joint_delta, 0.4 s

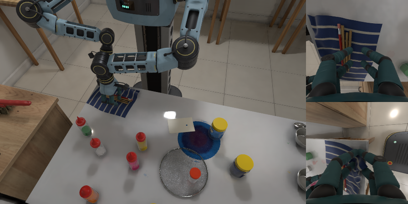R joints 79 40 -125 140 -151 87 115, 310 -142 25, 42 -10 -90, -91 0 -42, 0, tips 19 -3 132, 19 8 133, -19 3 132, -19 -11 134. L joints 67 9 -89 86 -112 86 77, 417 -40 38, -1 0 -100, 100 0 -1, 18, tips 19 17 131, 19 -17 131, -19 -17 131, -19 17 131. Torso joints 668. Base. Camera 867 312 735, -56 -20 -80, -29 96 -4

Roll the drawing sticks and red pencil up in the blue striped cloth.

R494490493504475520516500t500496498i500498497m500501497r500505496 L502495492497487493491499t500500500i500500500m500500500r500500500 B500500500
